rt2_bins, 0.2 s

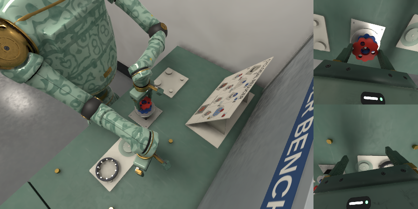R 473 -260 113, 0 0 -100, 0 -100 0, 110. L 338 -23 122, 0 0 -100, -26 -97 0, 73. Base. Camera 582 -405 806, -22 49 -84, 91 41 -1

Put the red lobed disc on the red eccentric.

0 128 128 128 128 128 128 0 128 129 125 128 128 127 109 128 128 128
